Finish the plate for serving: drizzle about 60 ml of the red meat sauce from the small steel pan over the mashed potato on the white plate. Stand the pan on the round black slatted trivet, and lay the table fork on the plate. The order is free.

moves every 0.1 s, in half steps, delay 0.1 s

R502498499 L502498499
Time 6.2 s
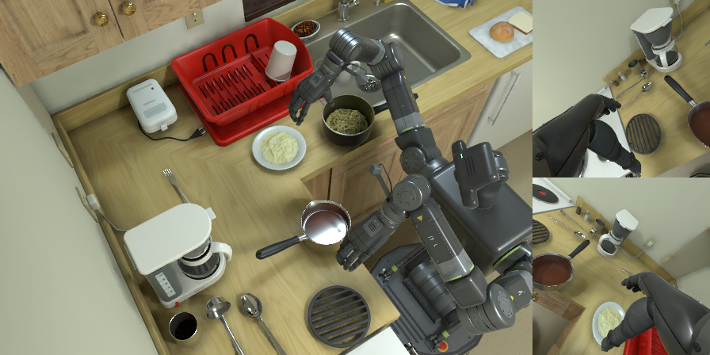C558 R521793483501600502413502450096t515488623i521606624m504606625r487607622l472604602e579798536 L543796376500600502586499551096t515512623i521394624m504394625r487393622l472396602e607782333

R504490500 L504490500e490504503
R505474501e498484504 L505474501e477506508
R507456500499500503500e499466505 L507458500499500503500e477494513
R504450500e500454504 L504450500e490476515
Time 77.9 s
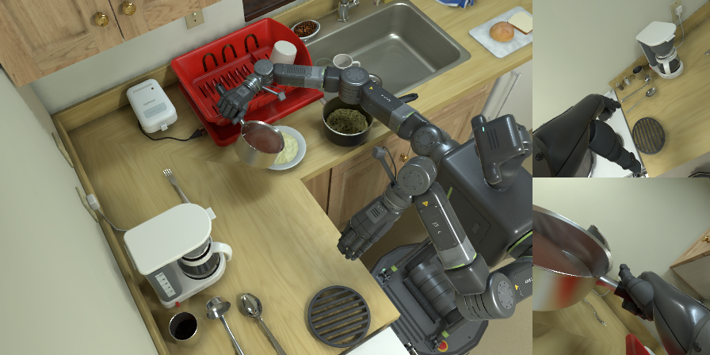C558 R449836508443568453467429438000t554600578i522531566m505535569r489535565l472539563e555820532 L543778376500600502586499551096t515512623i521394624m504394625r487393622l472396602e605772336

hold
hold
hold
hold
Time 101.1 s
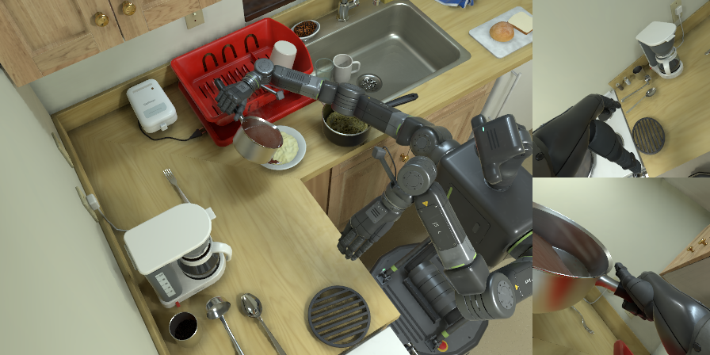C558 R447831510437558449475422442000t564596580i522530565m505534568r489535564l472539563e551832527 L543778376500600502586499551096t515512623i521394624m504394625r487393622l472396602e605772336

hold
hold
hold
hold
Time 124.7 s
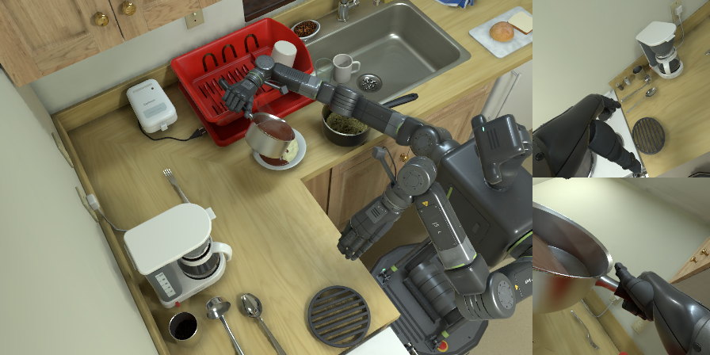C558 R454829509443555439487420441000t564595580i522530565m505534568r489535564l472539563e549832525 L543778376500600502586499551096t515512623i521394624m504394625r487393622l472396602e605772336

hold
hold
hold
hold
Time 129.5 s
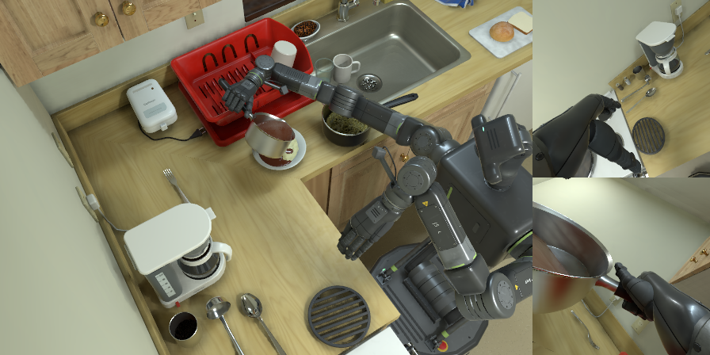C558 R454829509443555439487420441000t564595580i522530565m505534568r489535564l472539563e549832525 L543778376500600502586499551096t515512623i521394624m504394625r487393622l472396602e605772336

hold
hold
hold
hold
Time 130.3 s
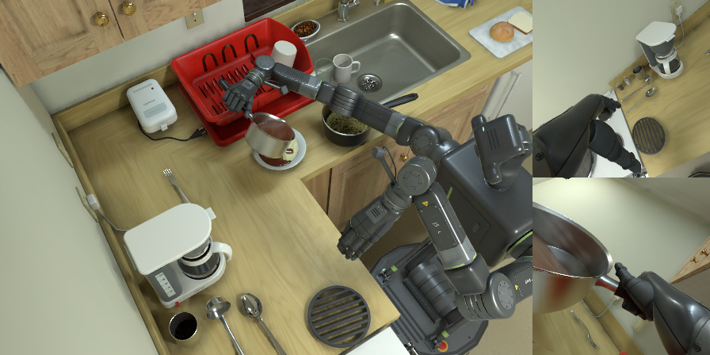C558 R454829509443555439487420441000t564595580i522530565m505534568r489535564l472539563e549832525 L543778376500600502586499551096t515512623i521394624m504394625r487393622l472396602e605772336

hold
hold
hold
hold
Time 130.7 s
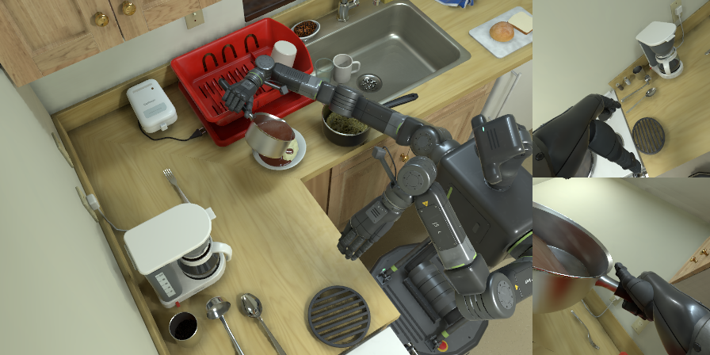C558 R454829509443555439487420441000t564595580i522530565m505534568r489535564l472539563e549832525 L543778376500600502586499551096t515512623i521394624m504394625r487393622l472396602e605772336

hold
hold
hold
hold
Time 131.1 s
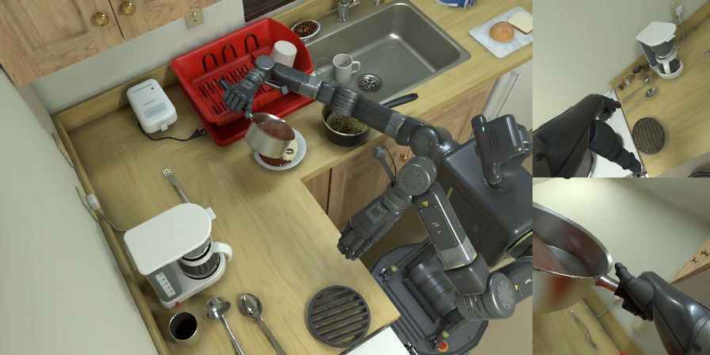C558 R454829509443555439487420441000t564595580i522530565m505534568r489535564l472539563e549832525 L543778376500600502586499551096t515512623i521394624m504394625r487393622l472396602e605772336

hold
hold
hold
hold
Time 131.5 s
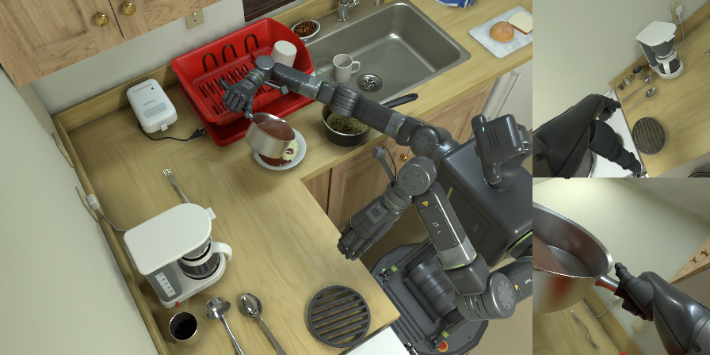C558 R454829509443555439487420441000t564595580i522530565m505534568r489535564l472539563e549832525 L543778376500600502586499551096t515512623i521394624m504394625r487393622l472396602e605772336

hold
hold
hold
hold
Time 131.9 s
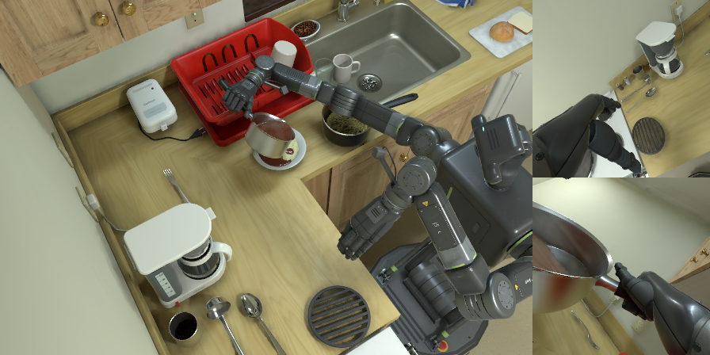C558 R454829509443555439487420441000t564595580i522530565m505534568r489535564l472539563e549832525 L543778376500600502586499551096t515512623i521394624m504394625r487393622l472396602e605772336

hold
hold
hold
hold
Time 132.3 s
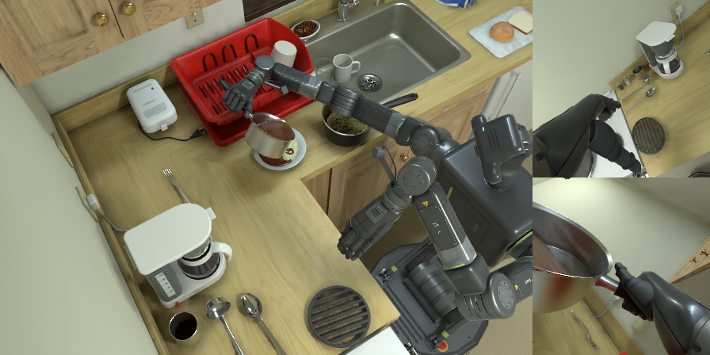C558 R454829509443555439487420441000t564595580i522530565m505534568r489535564l472539563e549832525 L543778376500600502586499551096t515512623i521394624m504394625r487393622l472396602e605772336

hold
hold
hold
hold
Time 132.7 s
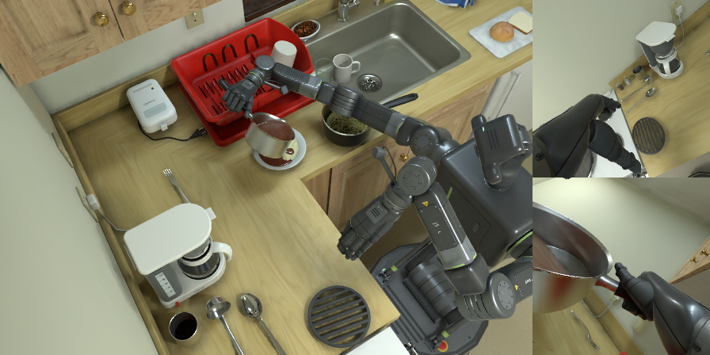C558 R454829509443555439487420441000t564595580i522530565m505534568r489535564l472539563e549832525 L543778376500600502586499551096t515512623i521394624m504394625r487393622l472396602e605772336

hold
hold
hold
hold
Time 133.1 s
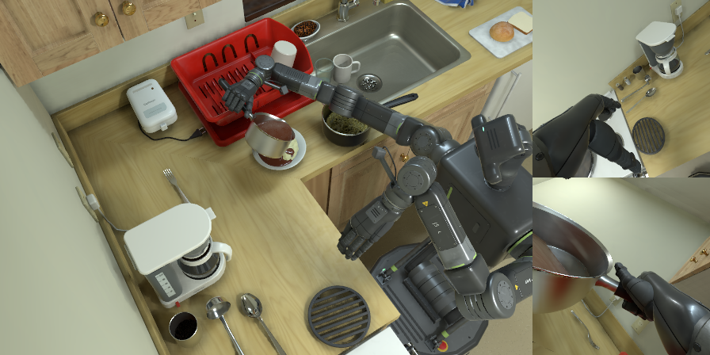C558 R454829509443555439487420441000t564595580i522530565m505534568r489535564l472539563e549832525 L543778376500600502586499551096t515512623i521394624m504394625r487393622l472396602e605772336

hold
hold
hold
hold
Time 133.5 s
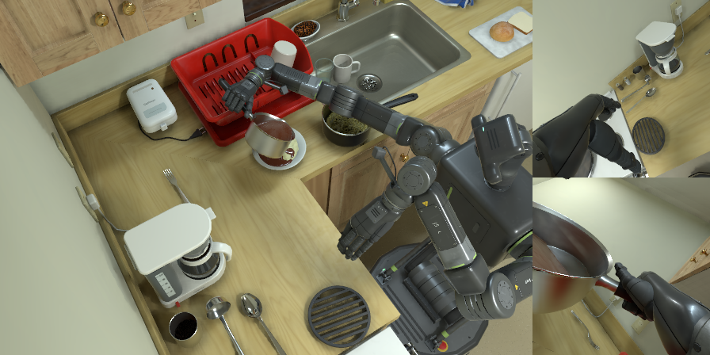C558 R454829509443555439487420441000t564595580i522530565m505534568r489535564l472539563e549832525 L543778376500600502586499551096t515512623i521394624m504394625r487393622l472396602e605772336

hold
hold
hold
hold
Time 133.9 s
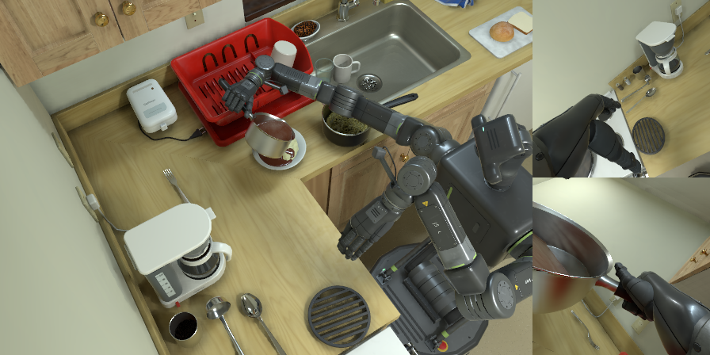C558 R454829509443555439487420441000t564595580i522530565m505534568r489535564l472539563e549832525 L543778376500600502586499551096t515512623i521394624m504394625r487393622l472396602e605772336

hold
hold
hold
hold
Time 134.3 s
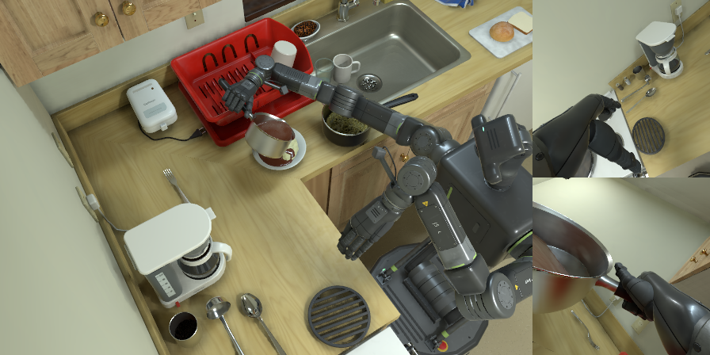C558 R454829509443555439487420441000t564595580i522530565m505534568r489535564l472539563e549832525 L543778376500600502586499551096t515512623i521394624m504394625r487393622l472396602e605772336

hold
hold
hold
hold
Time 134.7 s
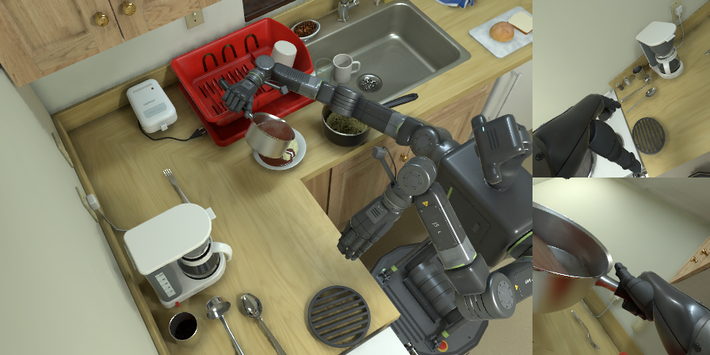C558 R454829509443555439487420441000t564595580i522530565m505534568r489535564l472539563e549832525 L543778376500600502586499551096t515512623i521394624m504394625r487393622l472396602e605772336

hold
hold
hold
hold
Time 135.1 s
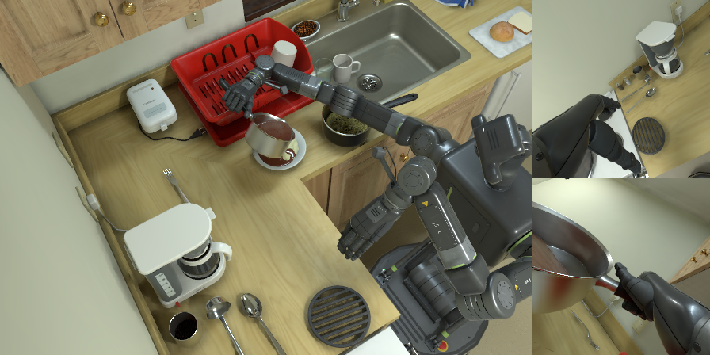C558 R454829509443555439487420441000t564595580i522530565m505534568r489535564l472539563e549832525 L543778376500600502586499551096t515512623i521394624m504394625r487393622l472396602e605772336

hold
hold
hold
hold
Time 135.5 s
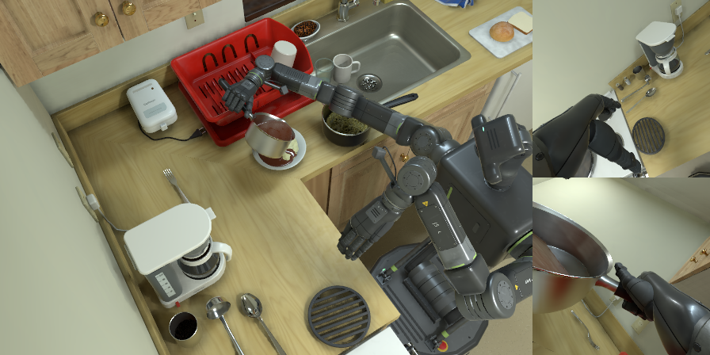C558 R454829509443555439487420441000t564595580i522530565m505534568r489535564l472539563e549832525 L543778376500600502586499551096t515512623i521394624m504394625r487393622l472396602e605772336

hold
hold
hold
hold
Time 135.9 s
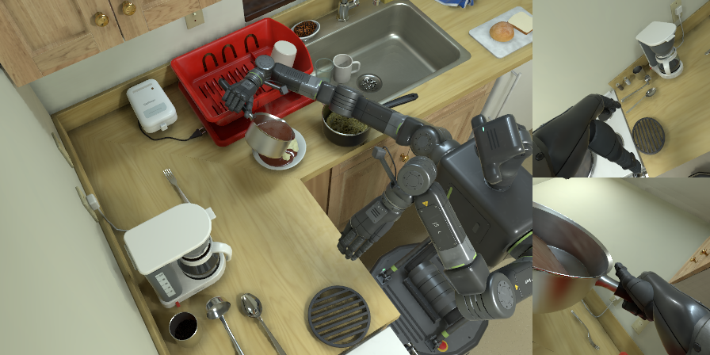C558 R454829509443555439487420441000t564595580i522530565m505534568r489535564l472539563e549832525 L543778376500600502586499551096t515512623i521394624m504394625r487393622l472396602e605772336

hold
hold
hold
hold
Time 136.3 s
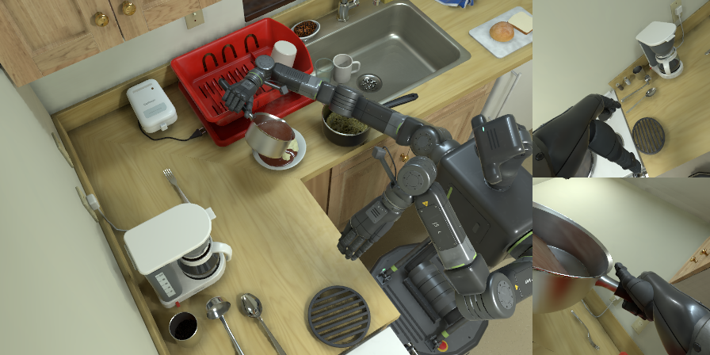C558 R454829509443555439487420441000t564595580i522530565m505534568r489535564l472539563e549832525 L543778376500600502586499551096t515512623i521394624m504394625r487393622l472396602e605772336

hold
hold
hold
hold
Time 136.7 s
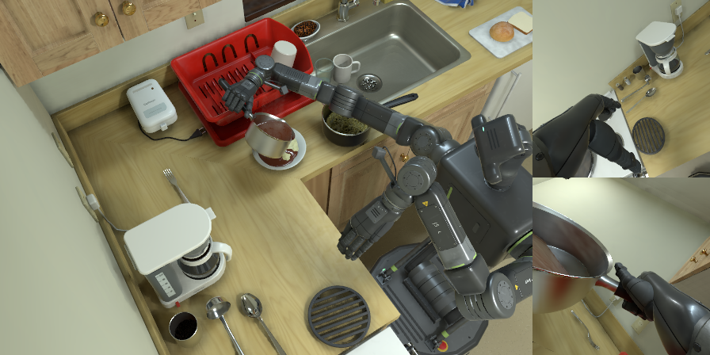C558 R454829509443555439487420441000t564595580i522530565m505534568r489535564l472539563e549832525 L543778376500600502586499551096t515512623i521394624m504394625r487393622l472396602e605772336

hold
hold
hold
hold
